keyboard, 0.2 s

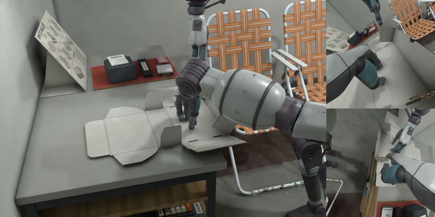R 113 526 1305, 1 91 42, -16 42 -89, 0, tips 36 102 108, 38 178 119, 7 50 80. L 50 648 1018, 0 100 1, 28 1 -96, 38, tips 22 -33 152, 29 -92 154, 6 -91 154. Base. Camera 1470, -3 50 86, 100 6 0

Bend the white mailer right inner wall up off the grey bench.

R> d19 f12 w36 k7 e8 j4 L> z8 thumb 0 2 0 index 1 -2 0 middle 0 -2 0
